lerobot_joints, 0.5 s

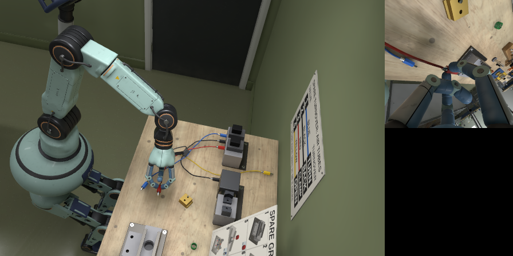R joints 13 1 113 -33 52 95, 376 -204 95, 2 -48 -87, 3 -87 48, 17, tips 0 28 101, 12 2 143, -10 1 143. Torso joints 177. Camera 453 -812 1137, 1 65 -76, 99 10 10
{"j1.pos": 12.7, "j2.pos": 1.0, "j3.pos": 113.3, "j4.pos": -33.1, "j5.pos": 52.2, "j6.pos": 95.5, "grip.pos": 12, "thumb_x.pos": 0.0, "thumb_y.pos": 27.8, "thumb_z.pos": 100.8, "index_x.pos": 11.6, "index_y.pos": 1.6, "index_z.pos": 143.2, "middle_x.pos": -10.4, "middle_y.pos": 0.7, "middle_z.pos": 143.3, "t1.pos": 177.0}

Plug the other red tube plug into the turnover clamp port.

{"j1.pos": 22.2, "j2.pos": 0.8, "j3.pos": 112.9, "j4.pos": -16.4, "j5.pos": 32.5, "j6.pos": 40.3, "grip.pos": 2, "thumb_x.pos": 0.0, "thumb_y.pos": 27.7, "thumb_z.pos": 100.9, "index_x.pos": -5.3, "index_y.pos": -1.5, "index_z.pos": 133.9, "middle_x.pos": 6.3, "middle_y.pos": -2.1, "middle_z.pos": 134.0, "t1.pos": 177.0}
